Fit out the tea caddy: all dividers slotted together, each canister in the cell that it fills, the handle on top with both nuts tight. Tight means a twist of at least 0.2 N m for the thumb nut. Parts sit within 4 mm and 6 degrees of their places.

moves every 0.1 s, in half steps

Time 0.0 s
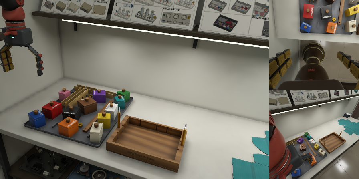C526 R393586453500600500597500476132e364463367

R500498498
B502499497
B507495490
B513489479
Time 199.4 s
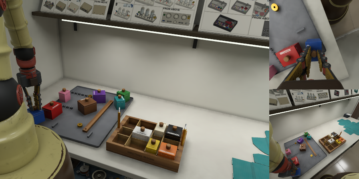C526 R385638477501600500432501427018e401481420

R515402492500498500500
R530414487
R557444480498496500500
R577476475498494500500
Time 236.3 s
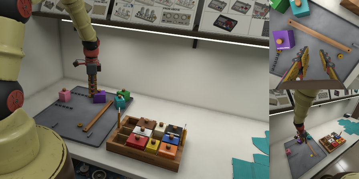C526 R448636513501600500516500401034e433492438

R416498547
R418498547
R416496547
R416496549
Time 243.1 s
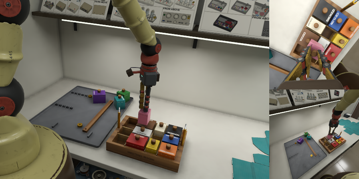C526 R520622458500600500521500402018e463481406

R569498429
R558516438500498500500
R544538451
R524548471
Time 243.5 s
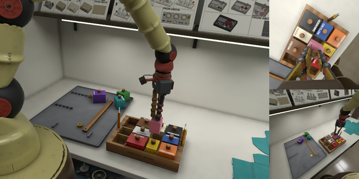C526 R532625445499600501522501402018e471483402

R509540489
R498522500
hold
hold
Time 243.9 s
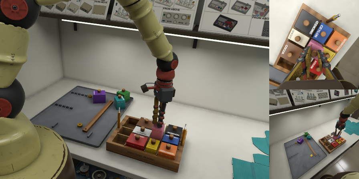C526 R534632444500600500522500402018e473486403

hold
hold
hold
hold
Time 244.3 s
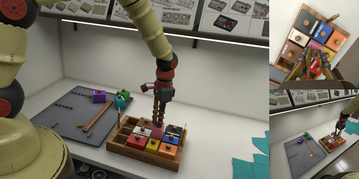C526 R534631444500600500522500402018e473486403

hold
hold
R496498498
R496500498
R496502498
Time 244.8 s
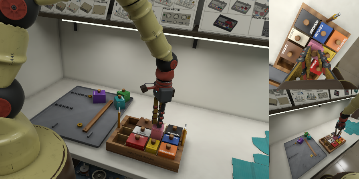C526 R533632444500600500522500402018e473486403

R498506498
R498508498
R500510498
R500508498
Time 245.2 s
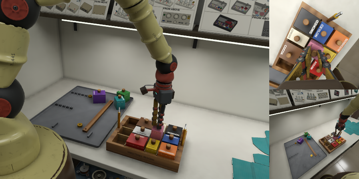C526 R534634444500600500522500402018e474487403

R498508498
R498508498500502498500
R498508498
R498508498500500500500
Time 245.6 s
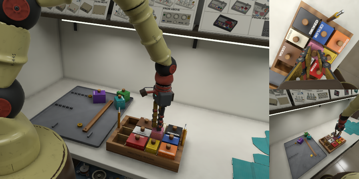C526 R534636444501600500521500402018e475489404

R498508498
R498508498
R498508498
R498508498
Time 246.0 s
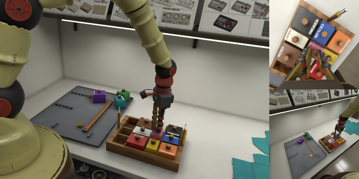C526 R533639444500600500522500402018e476490405

R498508498
R500508500
R500508500
R498510498
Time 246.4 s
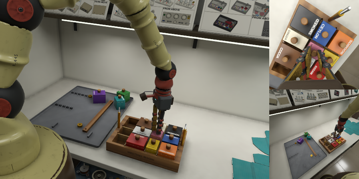C526 R534641444500600500522500402018e477491405

R498510498
R498508498
R498506498
hold
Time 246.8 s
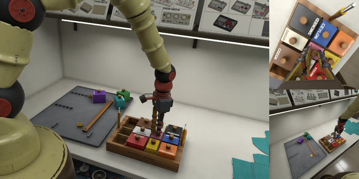C526 R533644444500600500522500402018e478493406

hold
hold
hold
R498496498500500500515
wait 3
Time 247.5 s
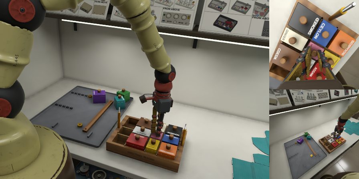C526 R533644444500600500522500402018e478493406

hold
hold
hold
hold
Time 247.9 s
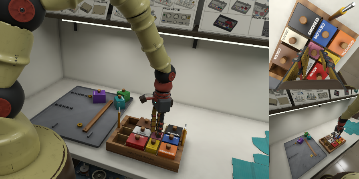C526 R533644444500600500522500402033e478493406

R498476500
R493456505
R477448526
R454464545
